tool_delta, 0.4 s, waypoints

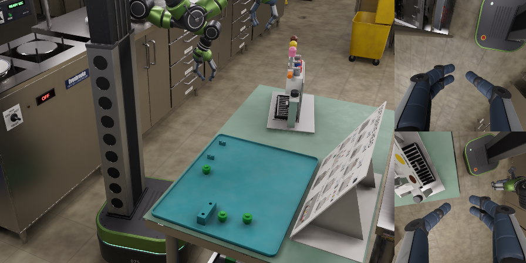R 266 557 1799, -11 99 0, -88 -10 47, 34, tips 0 -26 146, 12 25 147, -12 25 146. L 45 862 1945, 19 98 -4, -96 19 20, 20, tips 0 19 145, 12 -18 147, -12 -18 147. Base. Camera 1772, 0 51 86, 100 0 0

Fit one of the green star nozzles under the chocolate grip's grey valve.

R552480524514467541508t500496500i500504500m500504500 L501500500500500500501t500500500i500500500m500500500 B500500500
